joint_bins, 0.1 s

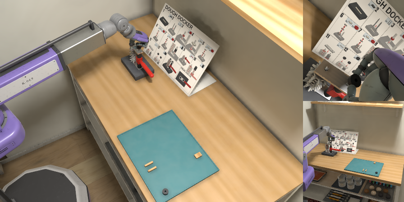R joints 6 93 180 -6 -60 10, 807 -82 159, -5 1 -100, 96 -26 -5, 4, tips 18 30 104, 18 65 105, 7 33 73, -8 29 66, -17 31 58. Torso joints 708. Base. Camera 29 -940 1172, 45 44 -78, 70 -71 0

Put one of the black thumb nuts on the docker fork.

128 127 126 128 131 128 0 128 128 128 128 128 128 128 128 128 128 128 128 128 128 128 128 128 128 128
